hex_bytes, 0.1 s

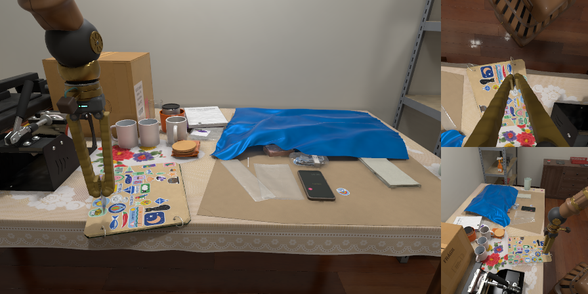R -275 363 573, 0 100 0, -98 0 -21, 0. Camera 462, 0 41 91, 100 -1 0

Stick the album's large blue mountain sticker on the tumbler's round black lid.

7747D67B681C7E87AAFFF
